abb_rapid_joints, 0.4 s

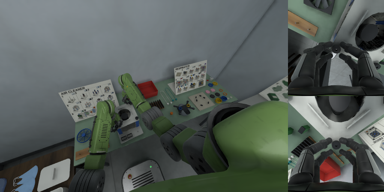R joints -12 25 28 49 135 127 92, 606 -85 181, 0 0 -100, 57 82 0, 17, tips 19 -17 146, 18 16 146, -18 16 146, -18 -16 146. L joints -21 -29 77 55 133 130 -87, 433 64 182, 0 0 -100, 49 -87 0, 17, tips 19 17 147, 18 -16 147, -18 -16 146, -18 16 146. Torso joints 843. Base. Head -21 52. Camera 105 -26 883, 58 -22 -79, -35 -94 0
T_ROB_R: MoveAbsJ [-12.2,25.3,28.0,48.8,134.6,127.2,91.6], vmax, fine, tool0;
T_ROB_R: g_MoveTo 16.6;
T_ROB_R: Set_thumb [18.7,-16.7,146.2];
T_ROB_R: Set_index [18.4,15.9,146.2];
T_ROB_R: Set_middle [-18.4,16.2,146.2];
T_ROB_R: Set_ring [-18.4,-16.2,146.2];
T_ROB_L: MoveAbsJ [-20.8,-28.8,77.4,55.0,133.1,129.9,-86.7], vmax, fine, tool0;
T_ROB_L: g_MoveTo 16.8;
T_ROB_L: Set_thumb [18.8,16.6,146.6];
T_ROB_L: Set_index [18.4,-16.1,146.5];
T_ROB_L: Set_middle [-18.4,-16.1,146.3];
T_ROB_L: Set_ring [-18.4,16.5,146.4];
Set_torso [842.9];
Set_base [0.0,0.0,0.0];
Set_head [-20.6,51.6];

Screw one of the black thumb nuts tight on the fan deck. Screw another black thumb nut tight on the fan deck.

T_ROB_R: MoveAbsJ [-12.3,23.4,34.3,42.8,135.8,125.0,36.1], vmax, fine, tool0;
T_ROB_R: g_MoveTo 19.8;
T_ROB_R: Set_thumb [18.1,-16.9,146.8];
T_ROB_R: Set_index [18.4,17.7,146.1];
T_ROB_R: Set_middle [-18.4,18.3,146.3];
T_ROB_R: Set_ring [-18.4,-18.2,147.0];
T_ROB_L: MoveAbsJ [-20.8,-24.5,68.1,63.7,128.6,136.5,-34.3], vmax, fine, tool0;
T_ROB_L: g_MoveTo 19.5;
T_ROB_L: Set_thumb [18.8,16.8,146.0];
T_ROB_L: Set_index [18.4,-18.0,146.8];
T_ROB_L: Set_middle [-18.4,-18.1,146.5];
T_ROB_L: Set_ring [-18.4,18.4,146.7];
Set_head [-20.5,51.6];
